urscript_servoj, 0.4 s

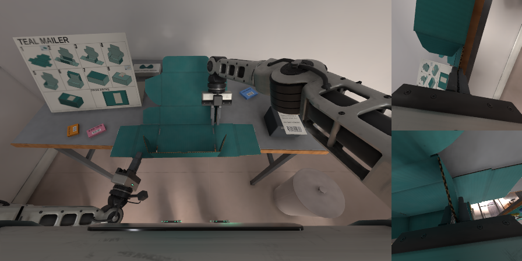R joints 76 -2 -112 28 118 -97 27, 467 -80 53, -54 -1 -84, 2 -100 0, 10. L joints 19 53 -99 96 -88 -76 49, 341 219 2, 97 -23 0, 0 0 -100, 2. Torso joints 458. Base. Head 0 56. Camera 111 0 519, 56 0 -83, 0 -100 0
servoj([1.3316, -0.0312, -1.9627, 0.4879, 2.0653, -1.6888, 0.4668]) # right
rq_move(232) # right
servoj([0.3315, 0.9202, -1.7317, 1.6774, -1.5345, -1.3336, 0.8483]) # left
rq_move(251) # left
set_torso([0.458])
set_base([0.000, 0.000, 0.0000])
set_head([-0.0016, 0.9784])

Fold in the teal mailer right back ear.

servoj([1.3123, -0.0613, -1.9605, 0.4187, 2.0698, -1.7385, 0.4398]) # right
servoj([0.3203, 0.9233, -1.7366, 1.6840, -1.5458, -1.3440, 0.8436]) # left
rq_move(255) # left
